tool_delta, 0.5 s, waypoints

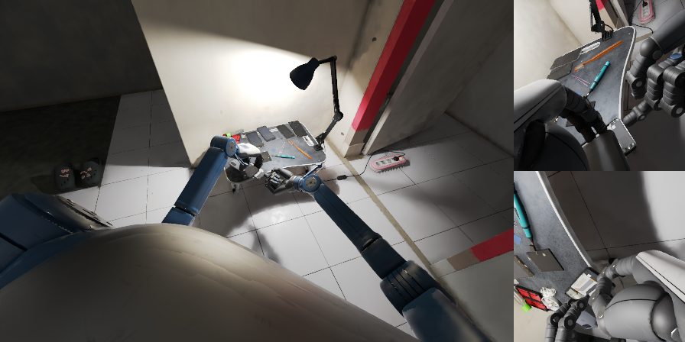R 46 766 669, -77 -14 62, -11 99 9, 0, tips 46 111 135, 41 156 173, 7 57 91, -14 54 83, -31 53 78. L -30 814 694, 2 100 0, -67 2 -74, 70, tips 24 -21 177, 33 -112 178, 9 -112 178, -15 -61 80, -31 -60 72. Camera 1115, 0 76 65, 100 0 0

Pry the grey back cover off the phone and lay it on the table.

R500499511477500500500t500501500i500500500m500500500r500500500l500500500 L483549502499503507485t502458490i498521497m500520495r500500500l501500500
